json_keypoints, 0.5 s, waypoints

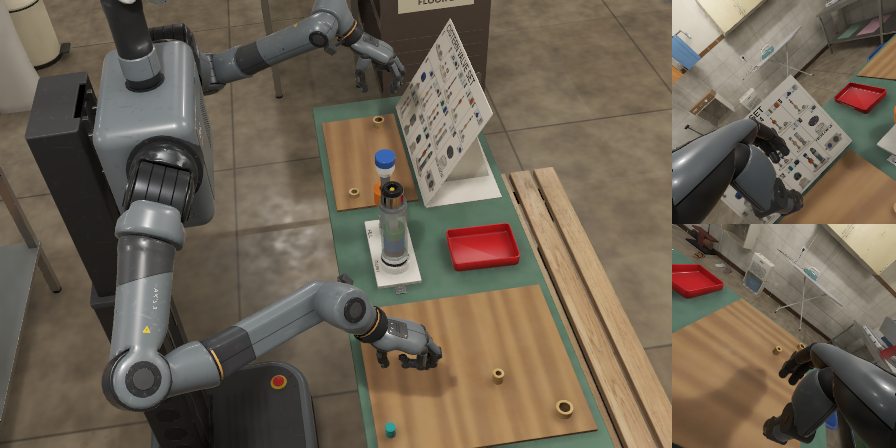R 435 -353 121, 0 0 -100, 99 -11 0, 59, tips 17 9 124, 27 84 125, 6 84 124, -13 41 66. L 515 334 252, 0 0 -100, -98 19 0, 50, tips 17 -13 124, 27 -80 125, 6 -80 125, -13 -41 66. Base. Camera 283 -1166 1310, 4 71 -70, 99 -14 -8
{"right": {"points": [435.4, -353.6, 240.6, 396.0, -348.9, 120.7, 474.1, -357.7, 120.4], "thumb": [16.8, 8.9, 123.8], "index": [26.9, 83.8, 125.1], "middle": [5.6, 84.1, 124.5], "ring": [-13.1, 40.5, 66.4]}, "left": {"points": [514.8, 334.2, 372.3, 480.5, 340.5, 252.2, 549.6, 327.0, 252.5], "thumb": [16.7, -13.1, 123.9], "index": [26.6, -80.2, 124.6], "middle": [5.6, -79.9, 124.7], "ring": [-13.2, -40.7, 66.2]}, "base": [0.0, 0.0, 0.000]}

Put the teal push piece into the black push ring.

{"right": {"points": [386.0, -430.7, 185.5, 347.3, -423.6, 65.5, 424.4, -438.4, 65.5], "thumb": [17.0, 9.0, 123.8], "index": [26.8, 84.0, 125.1], "middle": [5.6, 84.0, 125.0], "ring": [-13.3, 40.4, 66.1]}, "left": {"points": [514.6, 334.2, 372.0, 480.3, 340.6, 251.9, 549.6, 327.1, 252.1], "thumb": [16.7, -12.9, 123.9], "index": [26.3, -80.8, 124.5], "ring": [-13.3, -40.5, 65.7]}}
